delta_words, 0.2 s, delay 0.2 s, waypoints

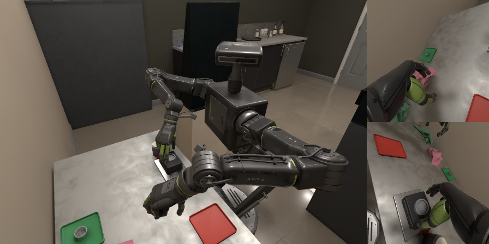R -69 609 709, 0 100 0, -36 0 -93, 78, tips 15 0 125, 24 93 126, 6 93 126, -10 40 66, -21 39 59. L -52 524 357, 0 100 1, 99 0 -12, 56, tips 15 -11 124, 24 -82 126, 6 -82 125, -10 -40 66, -21 -39 60. Base. Camera 1523, 0 53 85, 100 1 0

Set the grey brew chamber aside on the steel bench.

R left 40 up 30 away 60 tipaway 0t500500500i500500500m500500500r500500499l499500499 L up 1 ccw 1 open 1t500500500i500500500m500500500r500500500l500500500 B500501500
